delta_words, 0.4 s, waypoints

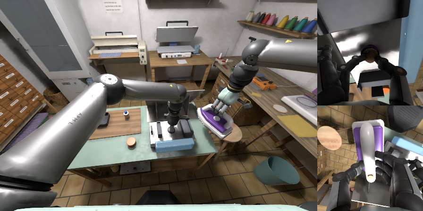R 332 431 381, 0 100 0, -86 0 -52, 22, tips 0 -21 145, 23 18 146, 0 18 146, -23 18 146. L 84 610 387, 0 100 0, -16 0 -99, 16, tips 0 18 144, 23 -90 138, 0 -15 146, -23 -91 138. Base. Camera 709, 0 71 70, 100 0 0

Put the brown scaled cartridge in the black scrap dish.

R up 4 near 1 tipaway 0 close 15t500531485i500482493m500484494r500483494 L up 3 close 15t500482493i500503502m500527487r500503502 B500500500
